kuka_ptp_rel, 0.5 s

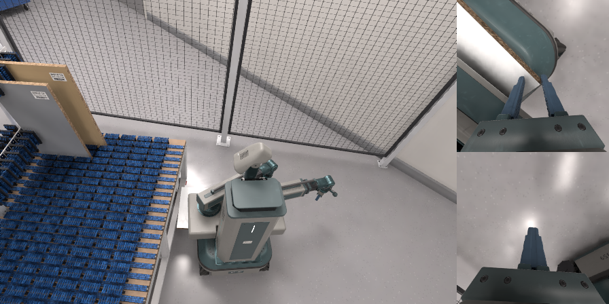R joints 79 15 35 0 -88 -124, 140 -620 268, 1 -3 -100, -70 71 -3, 0. L joints -62 39 39 9 -109 -75, 206 -201 284, -28 22 -93, 62 -71 -35, 35. Torso joints 17. Camera -801 306 2076, 60 -14 -79, -10 -99 10

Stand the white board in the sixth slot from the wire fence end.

L: PTP_REL {A1 -0.57, A2 3.6, A3 3.6, A4 -0.05, A5 -0.21, A6 -1.62}
L: GRIP(29.8)
